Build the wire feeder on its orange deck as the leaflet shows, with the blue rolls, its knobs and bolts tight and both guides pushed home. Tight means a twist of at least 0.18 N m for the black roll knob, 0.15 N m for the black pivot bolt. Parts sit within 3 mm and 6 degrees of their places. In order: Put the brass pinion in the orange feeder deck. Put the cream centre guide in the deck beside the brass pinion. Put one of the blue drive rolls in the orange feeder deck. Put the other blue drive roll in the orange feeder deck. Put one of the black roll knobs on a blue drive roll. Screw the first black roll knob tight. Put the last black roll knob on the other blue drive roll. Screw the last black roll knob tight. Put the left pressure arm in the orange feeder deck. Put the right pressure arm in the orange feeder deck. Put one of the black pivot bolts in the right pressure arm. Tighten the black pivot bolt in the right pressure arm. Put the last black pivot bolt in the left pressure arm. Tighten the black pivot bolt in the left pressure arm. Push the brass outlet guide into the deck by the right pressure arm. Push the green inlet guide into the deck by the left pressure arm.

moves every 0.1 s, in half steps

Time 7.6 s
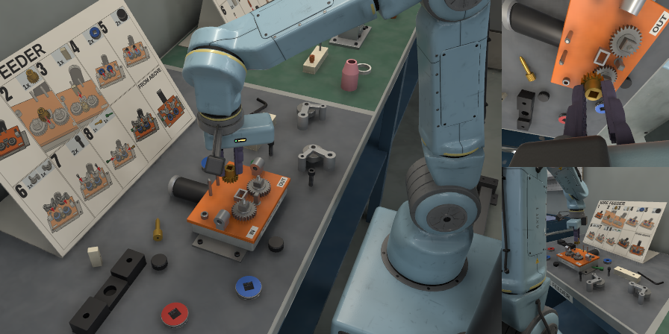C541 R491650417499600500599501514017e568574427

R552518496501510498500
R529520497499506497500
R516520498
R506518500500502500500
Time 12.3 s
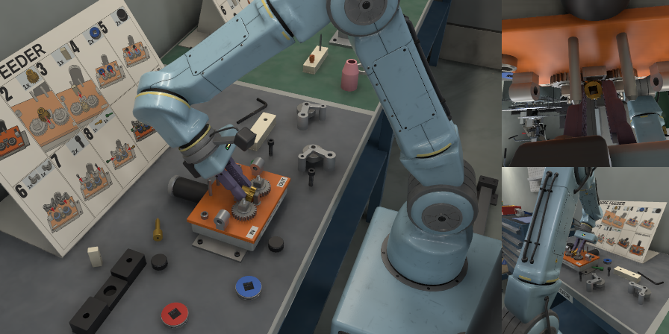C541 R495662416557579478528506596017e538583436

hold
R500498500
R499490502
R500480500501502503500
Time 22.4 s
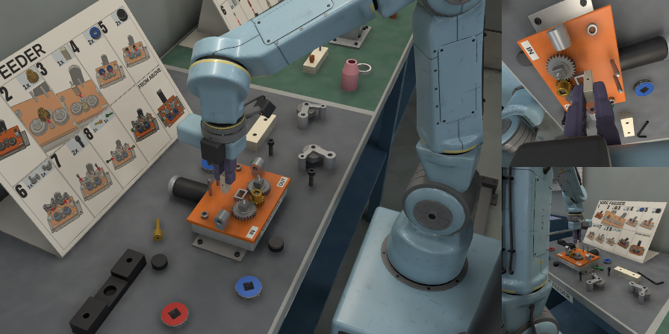C541 R491653417500600500413499549009e565574431

R534506516501484498500
R523510512500490500500
R512512507500494500500
R507510503
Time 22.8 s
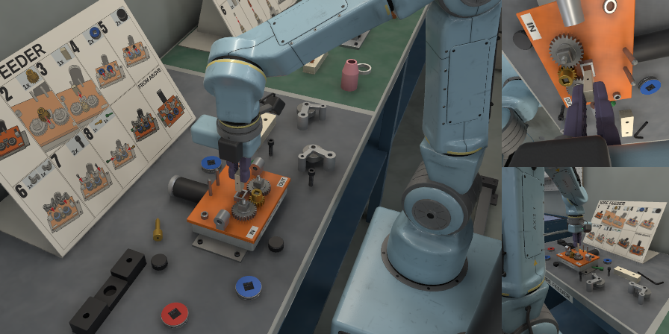C541 R495655419500600500410500543009e570573429

R502508501500498500500
R500506500
hold
hold
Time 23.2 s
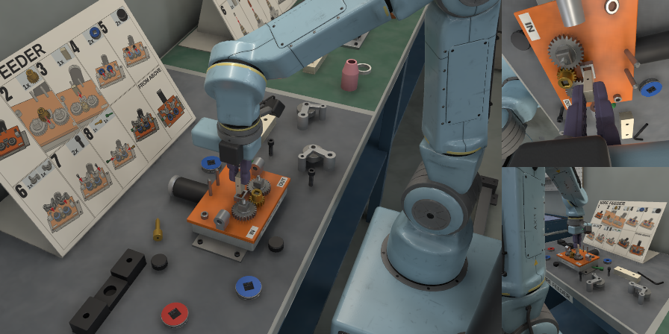C541 R495656419500600500409500542009e570573429

hold
R500502500
R500504500498500499500
R500508500
R500510500
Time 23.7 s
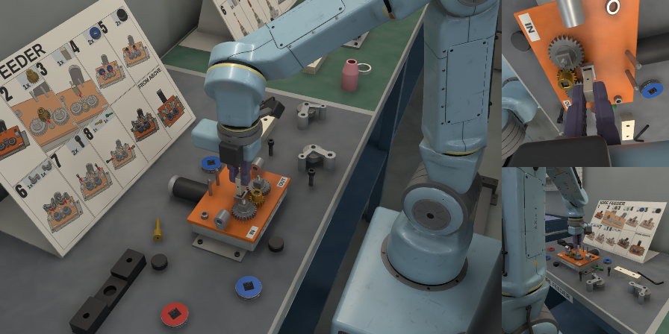C541 R495657419500600500409500542009e569573429

R501510498
R501510498
R500510500
R500512500
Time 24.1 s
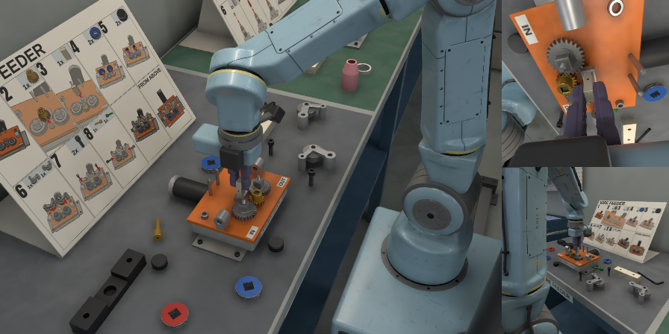C541 R495659419500600500409500542009e568574430

R500510500
hold
hold
R500500500
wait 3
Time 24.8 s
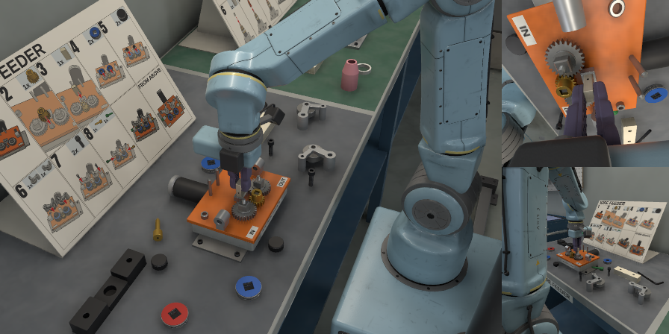C541 R495660419500600500409500542009e568574430

R500500500500500500514
R500500500500500500505
hold
hold
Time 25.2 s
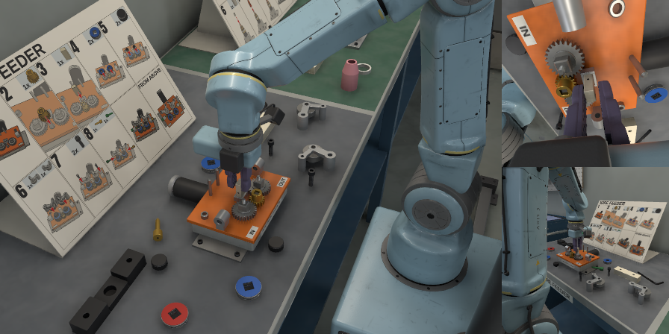C541 R495660419500600500409500542014e568574430

R500496500
R501486498
R501474503
R496466516500498500500
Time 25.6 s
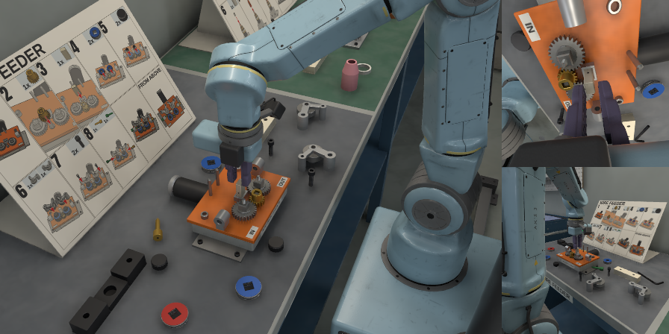C541 R495656420500600500409500542014e570573429

R487470536500492500500
R476490564500486500500
R468514586500482500534
R464538598500480500500
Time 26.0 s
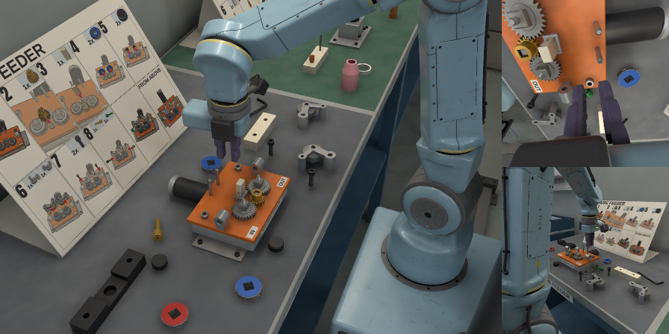C541 R490656435500600500405500531018e567574433

R467550590500482500500
R475552570500486500500
R483546545502490501500
R491536527502494501500
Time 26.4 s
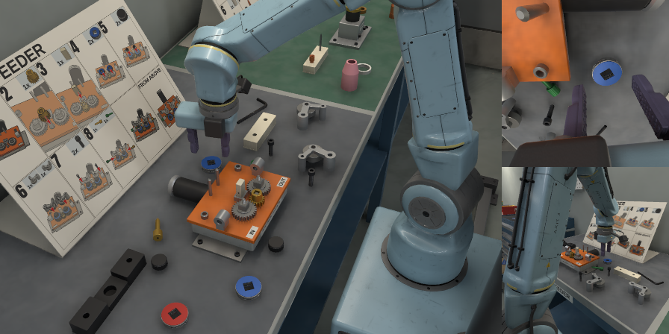C541 R485666448500600500402500522048e558577442

R495526517500496500500
R496518509
R498512506
R499508502502498501500
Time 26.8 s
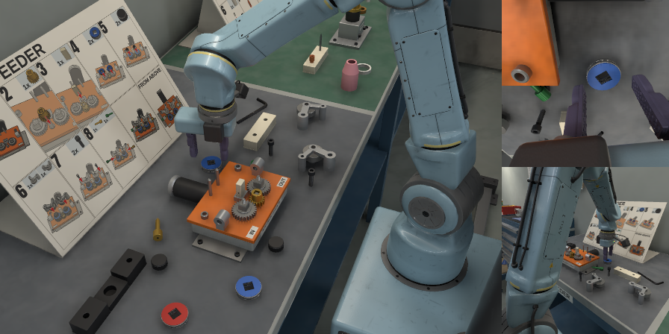C541 R485670450500600500402500521048e555578445

R499504502
hold
hold
hold
R501508498
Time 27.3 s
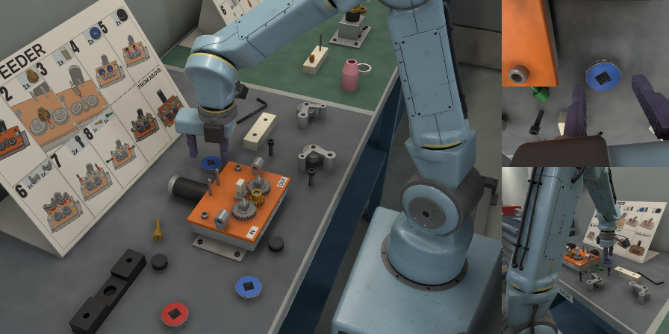C541 R484670450500600500402500520048e555578445

R501516498
R500520500
R502520501
R500516500
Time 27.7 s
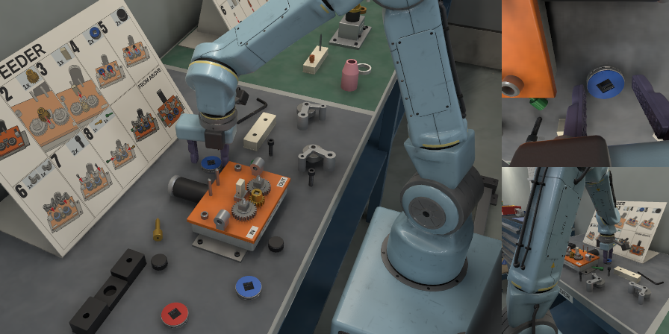C541 R485674450500600500402500520048e553579446

R498512499
hold
R497504501500500500481
hold
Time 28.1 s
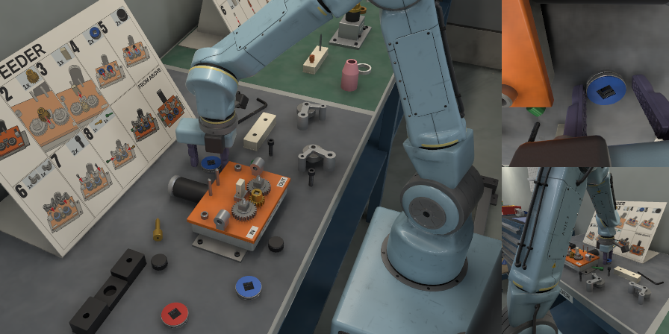C541 R484676450500600500402500520048e552579446

hold
hold
R500498500
R502486501
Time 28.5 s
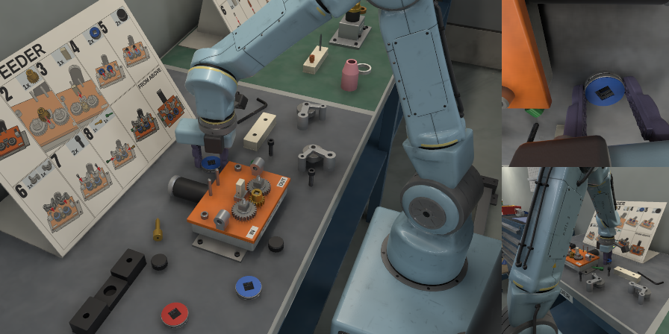C541 R484676450500600500402500520039e552579446

R503472499
R504454495500504500500
R509440489500508500500
R521436470500518500500
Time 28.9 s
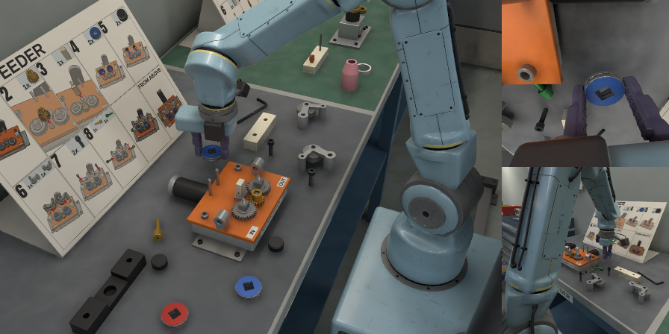C541 R485666449500600500403500523039e557577443

R534440449500528500500
R550448428500542500500
R561458417500550500500
R561470417498550499500
